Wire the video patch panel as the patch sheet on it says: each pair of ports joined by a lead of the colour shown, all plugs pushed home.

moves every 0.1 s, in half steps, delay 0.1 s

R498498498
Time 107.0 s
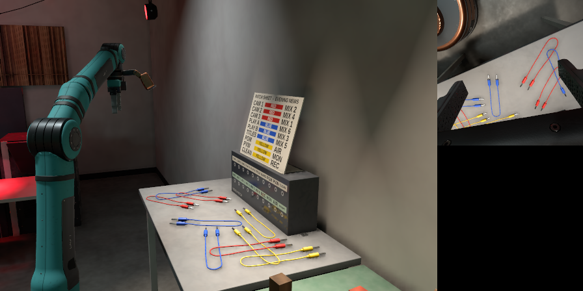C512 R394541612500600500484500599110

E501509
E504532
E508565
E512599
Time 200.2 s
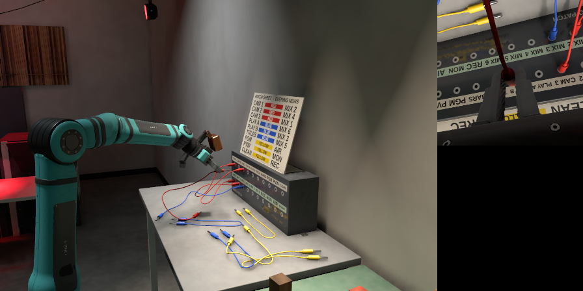C512 R501609615568569524466501594013

R551606570
R552594562
R550574548
R547556534
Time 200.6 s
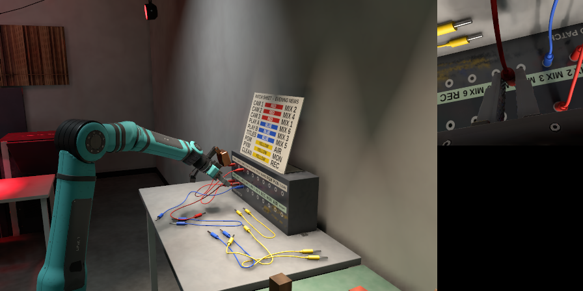C512 R511628628568568525465500594013

R535534520
R524518509
R513504505
hold
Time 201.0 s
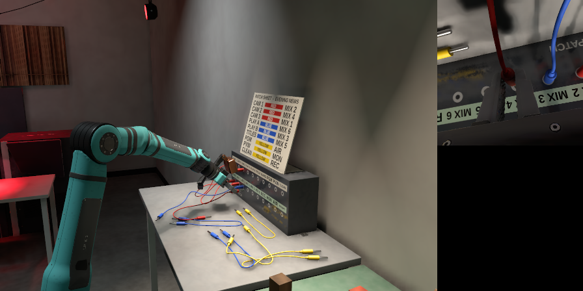C512 R518637633568568525465500594013

R500498500
hold
hold
hold
R508496501
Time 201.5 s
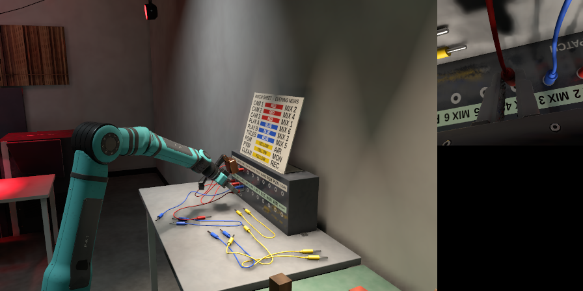C512 R518637633569568526465500594013

R516496504501498498500
R523496507
R527496508
R531494510
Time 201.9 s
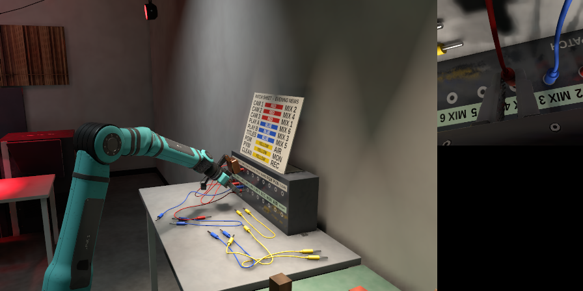C512 R521637634569568526464500593013

R534494511
R534496511
R534496511
R528496511
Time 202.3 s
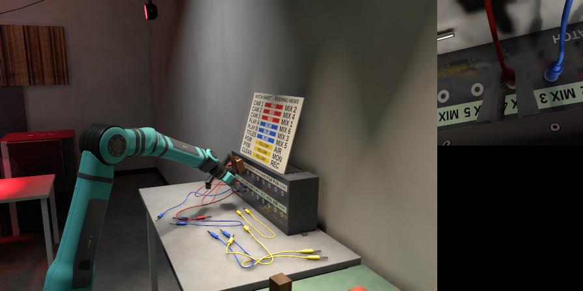C512 R526637636568568526464500593013

R524496509
hold
hold
R502496501
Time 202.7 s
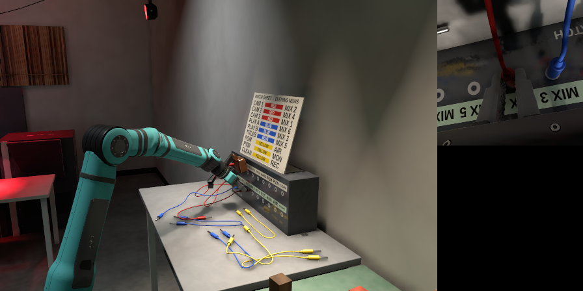C512 R528637637568569526464500593013

R496496499
hold
R497496497
hold
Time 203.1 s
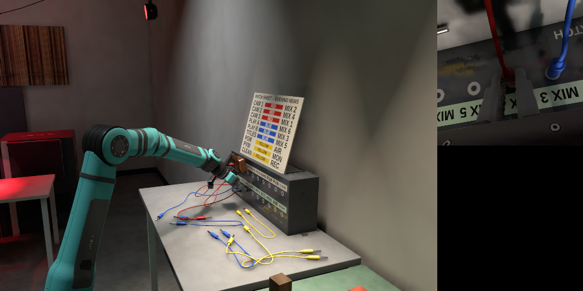C512 R528637637568568526464500593013

hold
hold
R497496497
R495496496
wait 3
R496494499500502500513
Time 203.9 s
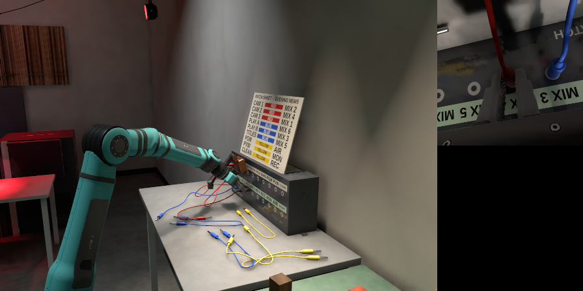C512 R528637637569568527464500593013

hold
R493492497500500500517
R486484492
R476474489500500500506
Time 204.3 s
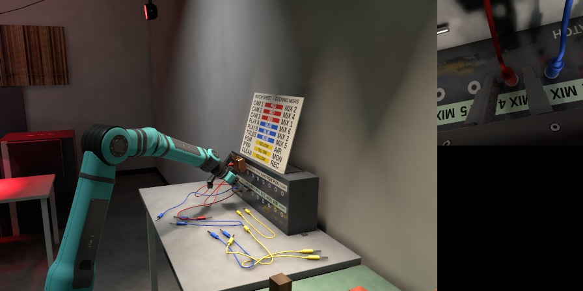C512 R528636637569568526464500593030

R460452481
R447434471499500502515
R434416460499500504500
R426402453498500506518
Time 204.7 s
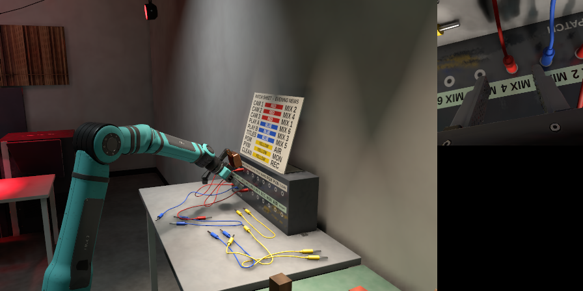C512 R521629633569568526464500593051

R424394447497500507500
R421390444496500509519
R421388442496500509500
R420388442496500509514
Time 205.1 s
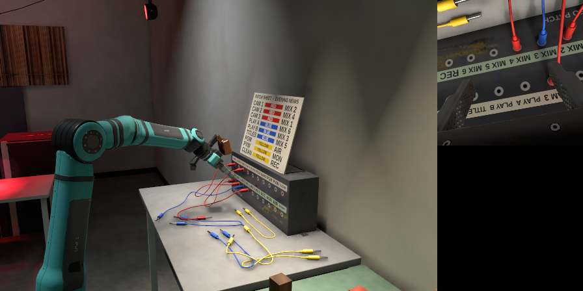C512 R508611625566571525464500593089

R418392439496500511500
R413400437496500511507
R406416432496500511500
R398432425496500511500
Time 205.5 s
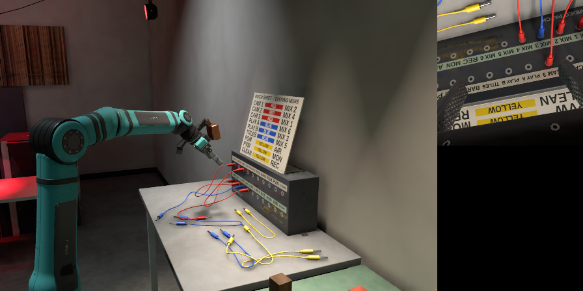C512 R494594615561575524464500593110

R390450419495500513500
R387462416494500515500
R392472420494500515500
R405478429495500513500
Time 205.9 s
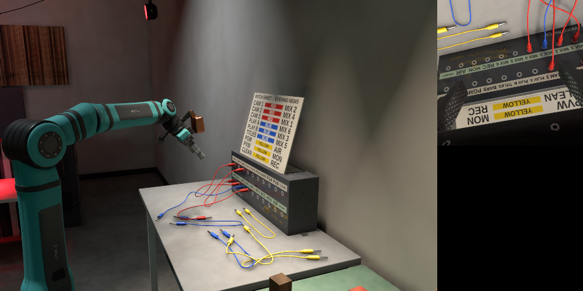C512 R476585601556580522464500593110

R427486444
R449490461495502507500
R470494478
hold
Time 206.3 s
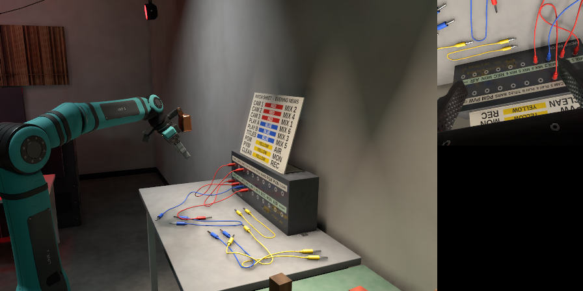C512 R465583593552583520464500593110

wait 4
R499498497
hold
hold
R501514498503500499493
R503532497504500495475
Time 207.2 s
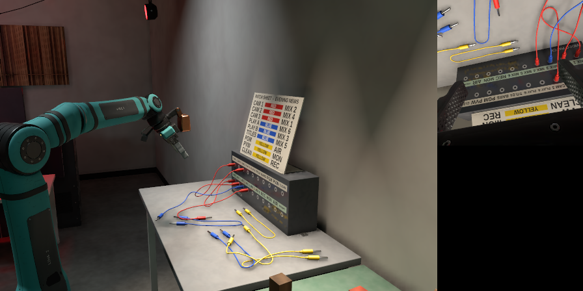C512 R463583592551584519465501594110

R508564495504502491500
R510590495504502489482
R513622494506504485500
R515644493506504483493
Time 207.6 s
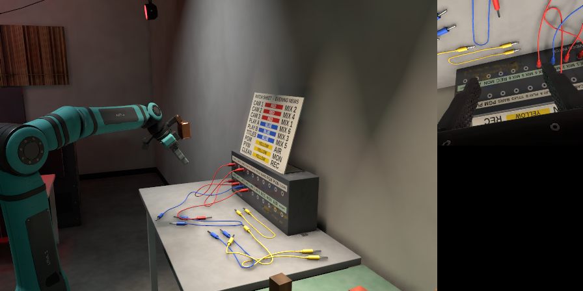C512 R465592592555582520466500594066

R516656491507506481500
R516656491508504482500
R515644493508504482500
R513626494508504484500
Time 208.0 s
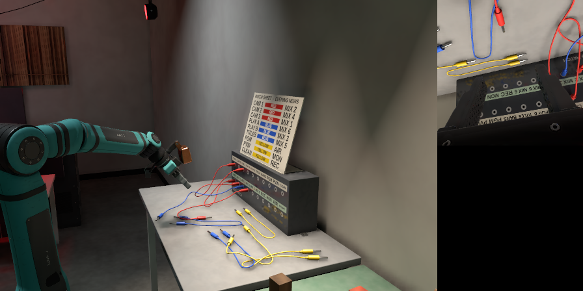C512 R468618591563575521469500595059

R508596494
R506566495502502492500
R503534497
R501514498
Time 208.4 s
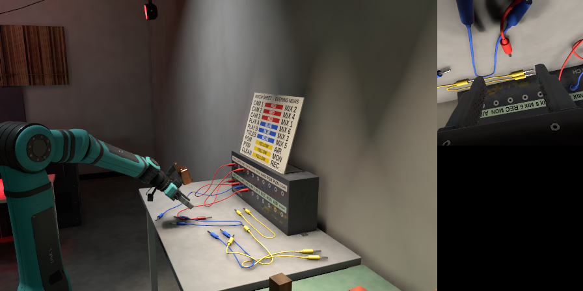C512 R470637590569569522470499595059

hold
hold
hold
R508506500500500500472
R518518503
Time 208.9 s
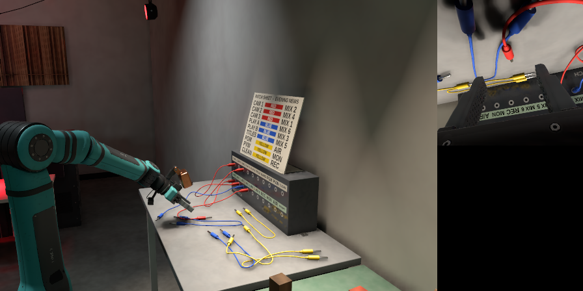C512 R470639590570568522470500596059

R524532505
R522540505
R518544503
R516544503
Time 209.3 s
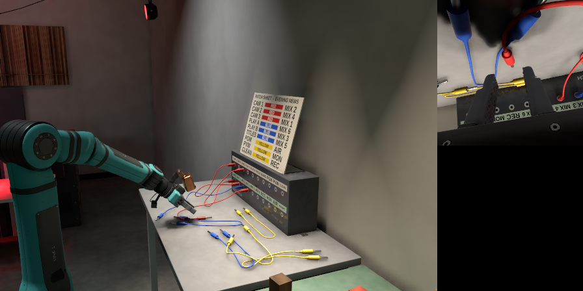C512 R473643591570568522470500596031

R518540503
R520530504
R520520504
R516508503
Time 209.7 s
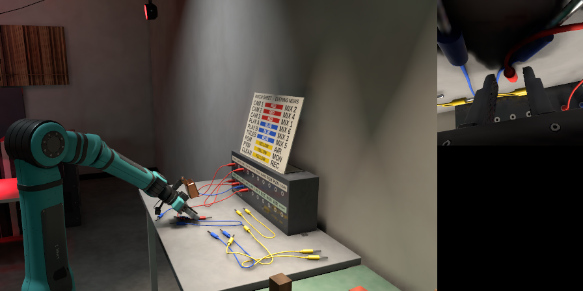C512 R477651592570568522470500596031

R510500501
R504498499
hold
hold
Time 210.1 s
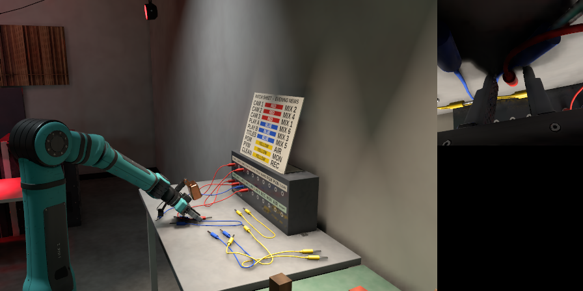C512 R479652593570568522470500596031

R499498497501502498468
hold
hold
R499496498500500500500
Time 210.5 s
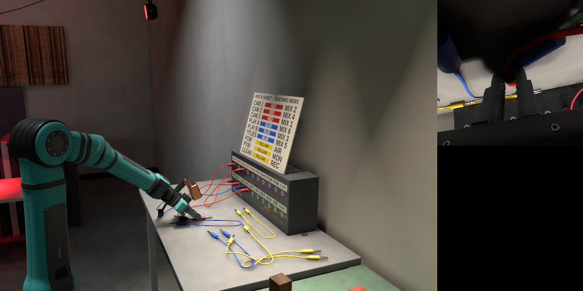C512 R479652593570568521471500596014

hold
hold
hold
R498488499
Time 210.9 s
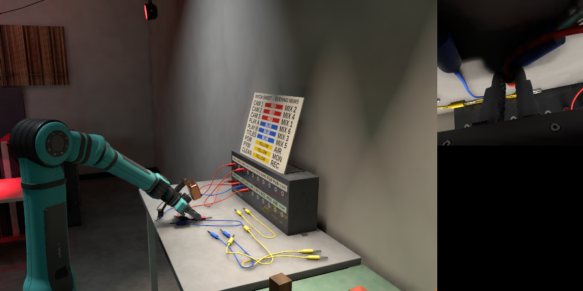C512 R479652593570568521471500596013

R500474500
R502454507
R505436518500498500500
R513420539
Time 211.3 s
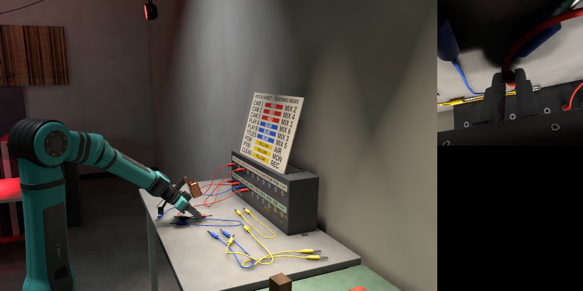C512 R479649593570568521471500596013

R521410563
R530408587500496500500
R534410605
R539414617501494498500
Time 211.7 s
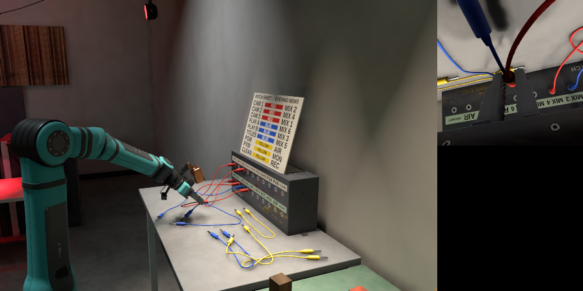C512 R483635603570568522470500595013

R539414620
R540418623503494499500
R541424623
R543436627503494499500
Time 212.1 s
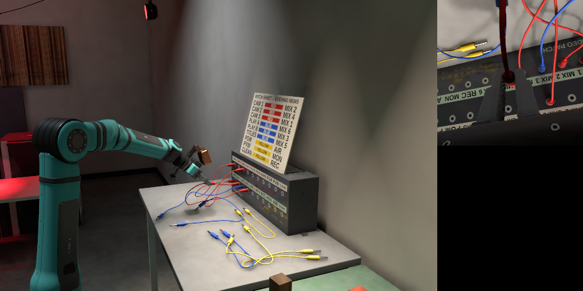C512 R489621623569568523467501595013

R547450627
R549470618
R552490602501498498500
R550504578
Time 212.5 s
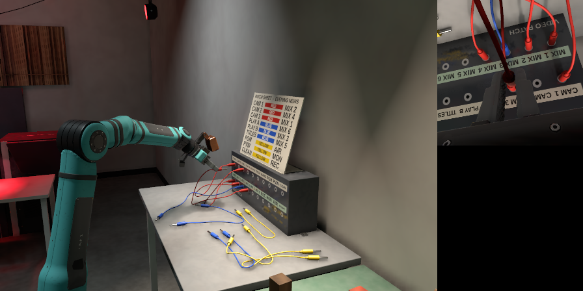C512 R497613645568568525465500594013

R544512553
R534512530
R522510515
R513504505
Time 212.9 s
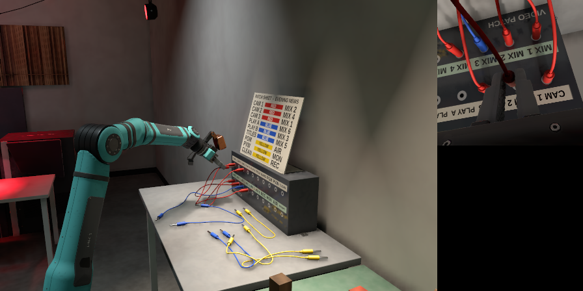C512 R505615656569568526465500594013

hold
hold
hold
R508498501501500496500
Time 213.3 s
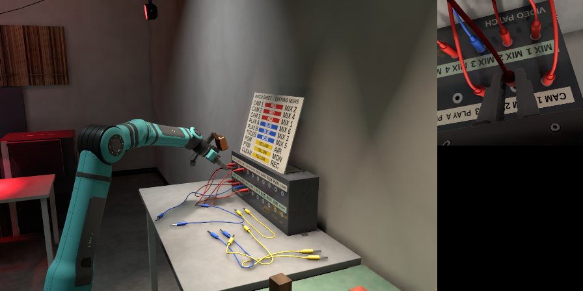C512 R507616657569568526465500594013

R518498505503500493500
R525498507
R527496508
R529496509503500499500
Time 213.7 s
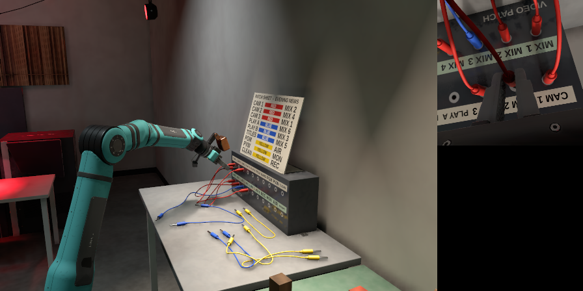C512 R510616658571566527465500593013

R533496510
R534496511
R534496511
R529498509
